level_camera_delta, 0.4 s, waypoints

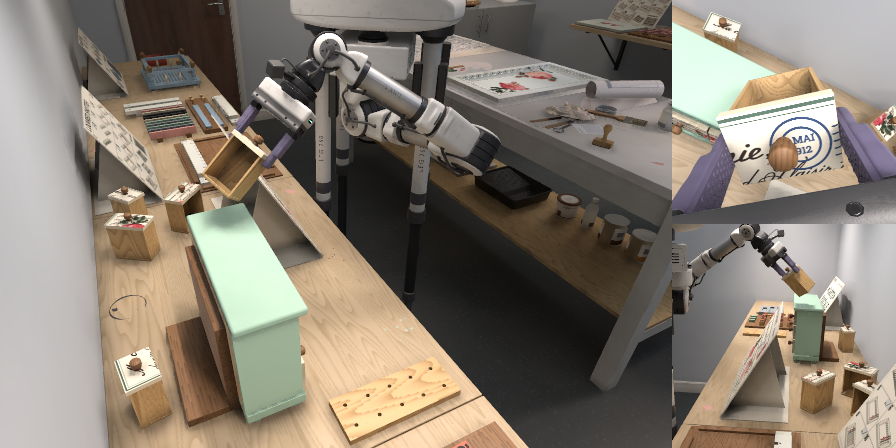R -156 353 789, -63 68 -38, -76 -43 50, 74. Base. Camera 718, 0 55 83, 100 0 0

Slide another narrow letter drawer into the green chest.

R609565471462533514490
